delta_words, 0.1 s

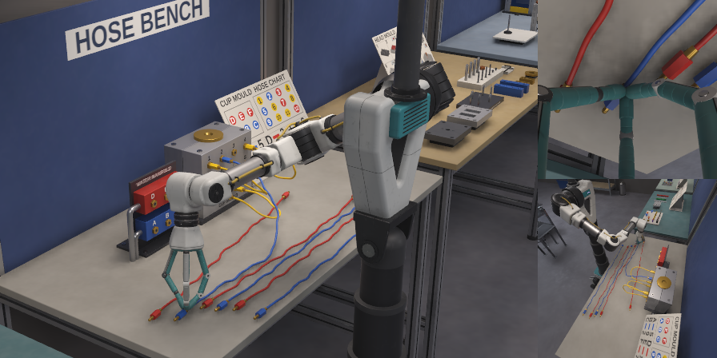R -195 1141 1818, 0 96 -28, 90 -12 -42, 0, tips 0 -8 194, 5 1 194, -5 1 194. Base. Camera 1159, 0 40 92, 100 0 0

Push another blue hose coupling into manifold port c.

R down 7 tipaway 0 open 32t500486505i515510506m485510506 B500500500
